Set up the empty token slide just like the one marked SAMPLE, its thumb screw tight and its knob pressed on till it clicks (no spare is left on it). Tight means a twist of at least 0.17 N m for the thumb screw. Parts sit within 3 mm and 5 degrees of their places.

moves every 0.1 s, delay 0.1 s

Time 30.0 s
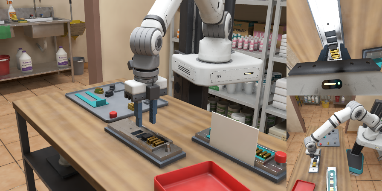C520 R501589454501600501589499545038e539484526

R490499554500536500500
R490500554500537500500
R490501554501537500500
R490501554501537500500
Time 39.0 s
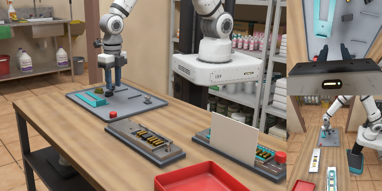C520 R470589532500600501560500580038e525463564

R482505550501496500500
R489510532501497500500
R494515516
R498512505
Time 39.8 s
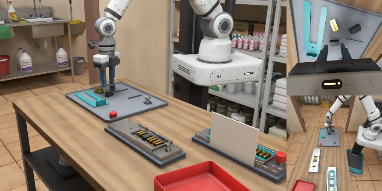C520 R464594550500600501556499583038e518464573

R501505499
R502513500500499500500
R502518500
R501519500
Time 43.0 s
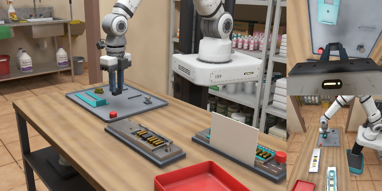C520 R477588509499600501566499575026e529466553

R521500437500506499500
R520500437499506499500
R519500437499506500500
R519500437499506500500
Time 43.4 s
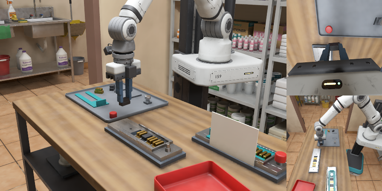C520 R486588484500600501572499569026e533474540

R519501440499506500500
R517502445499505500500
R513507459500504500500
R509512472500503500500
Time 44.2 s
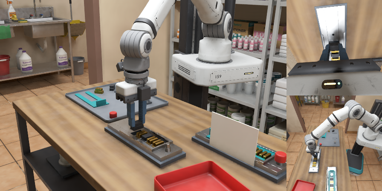C520 R495595455500600501579499562026e536489524

hold
hold
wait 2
R500501501
R500502501
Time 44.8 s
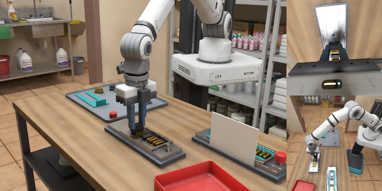C520 R495595455500600501579499562026e536489524

R500503501
R500504500
R500505500
R500505500
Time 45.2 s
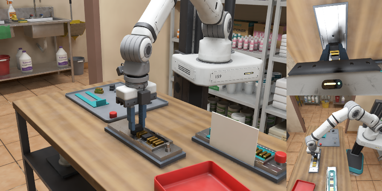C520 R495597456500600501579499562026e535490524

R499506500
R499505500
R499504500
R500502501500500500514
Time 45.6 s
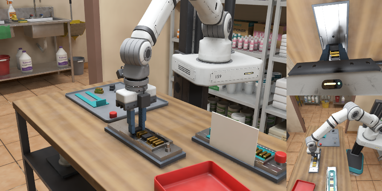C520 R495599455500600501579499562026e535491524

R500501501500500500507
hold
hold
hold
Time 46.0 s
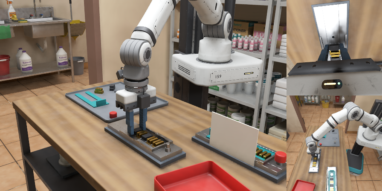C520 R495599456500600501579499562033e535491524

hold
R500491500
R498481502500502500500
R494473512500508500500
R488474525500516500491
R481482539500525500500
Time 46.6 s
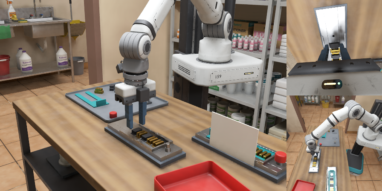C520 R493592458500600501583499556033e535484528

R476492548500532500500
R473499553500536500500
R473500554500537500500
R472499553500537500500
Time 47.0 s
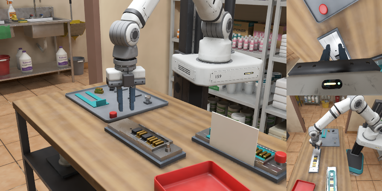C520 R483589477501600500599499515024e530476539

R472499553500537500500
R472500553501537500500
R473500554501536500500
R473499553500536500500
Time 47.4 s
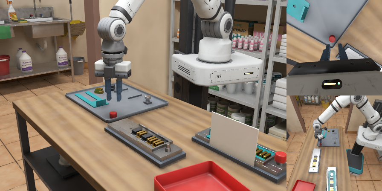C520 R472589498501600500593499464024e525471550

R474499552500536500500
R476502546500532500500
R480506538501526500500
R487512523501516500500
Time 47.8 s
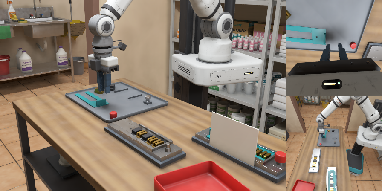C520 R461589518501600499567499426024e519470559

R494516511501508500500
R498512503
hold
hold
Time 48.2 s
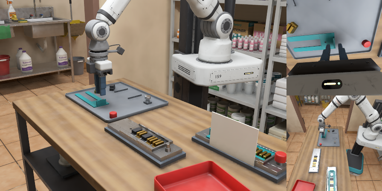C520 R458594522501600500558499419024e517472559

hold
hold
R501507500
R501513500
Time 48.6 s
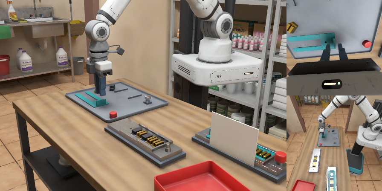C520 R458594522501600500559500419024e517472559

R501518500
R500517499
R500515500
R499512500
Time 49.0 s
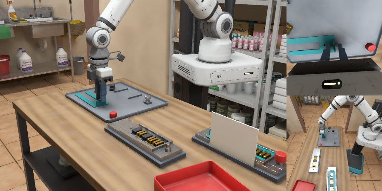C520 R459601522501600500559500419024e514476558

R500508501
hold
R500500500
R500499500500499500476
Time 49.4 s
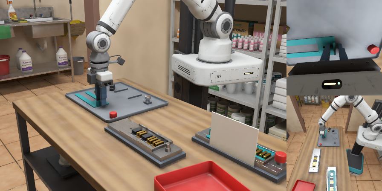C520 R459603523501600500559500419024e513477557

R500500500
R500500500
hold
hold
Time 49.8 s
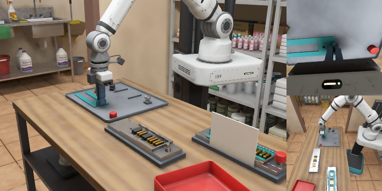C520 R459603523501600500559500420006e513477557

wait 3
R500490500
R500479500
R500467499499495500500
R501465497499489500500
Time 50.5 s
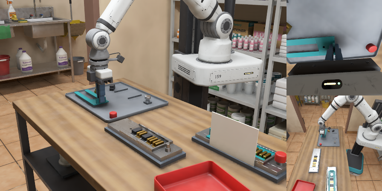C520 R458600522501600500559499420005e515475558

R501474494499479499500
R501487492499472498500
R501496491499468498500
R501496490499468498500
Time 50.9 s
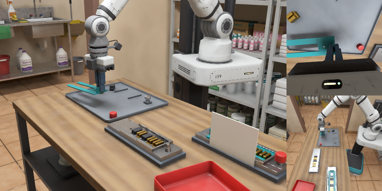C520 R459589520503600498581497442005e518471560

R502496491500468498500
R501496490500467498500
R501497491500467498500
R501496491499467498500
